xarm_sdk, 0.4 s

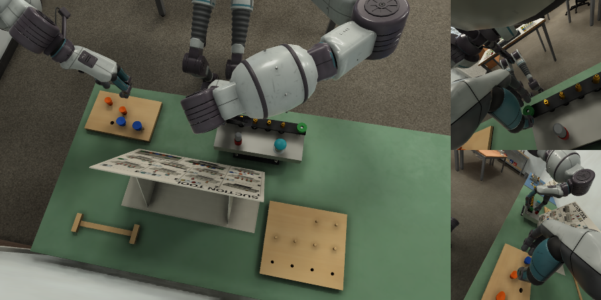R 610 -184 956, 0 0 -100, 17 99 0, 40, tips 22 28 153, 34 89 154, 9 88 155. L 626 155 930, 0 1 -100, 100 8 0, 31, tips 22 -32 153, 33 -84 155, 8 -84 154. Base. Camera 1054 271 1772, -35 -10 -93, -19 98 -3
right.set_servo_cartesian([610.2, -183.6, 956.0, 179.9, -0.1, 170.4])
right.set_gripper_position(286)
right.move_thumb(21.5, 27.9, 152.9)
right.move_index(33.9, 88.6, 154.3)
right.move_middle(9.2, 88.2, 154.5)
left.set_servo_cartesian([625.5, 155.5, 930.3, 179.8, -0.5, 94.6])
left.set_gripper_position(224)
left.move_thumb(21.6, -32.1, 153.4)
left.move_index(33.4, -83.9, 155.0)
left.move_middle(8.5, -83.8, 154.3)
base.move(0.0, 0.0, 0.0)

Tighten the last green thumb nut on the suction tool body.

right.set_servo_cartesian([610.2, -183.6, 956.2, 180.0, -0.1, 170.4])
right.move_thumb(21.6, 27.9, 152.8)
right.move_index(33.1, 88.9, 154.4)
right.move_middle(9.2, 88.1, 154.5)
left.set_servo_cartesian([625.3, 155.5, 930.9, 179.9, 0.0, 122.2])
left.set_gripper_position(227)
left.move_thumb(21.3, -31.4, 153.4)
left.move_index(33.5, -84.2, 155.0)
left.move_middle(8.5, -83.7, 154.3)
base.move(0.0, 0.1, 0.0)
